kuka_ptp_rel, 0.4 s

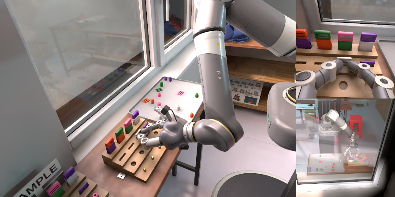R joints 0 53 52 136 82 -110 94, 543 258 58, 91 -5 -41, -6 -100 0, 7, tips 0 -17 176, 30 115 165, 0 13 178, -30 114 165. Torso joints 731. Camera 271 692 552, 40 -72 -56, -90 -44 -8

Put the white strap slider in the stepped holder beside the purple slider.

PTP_REL {A1 -0.14, A2 0.23, A3 -0.27, A4 -0.08, A5 -0.16, A6 -0.09, A7 0.19}
GRIP(0.0)
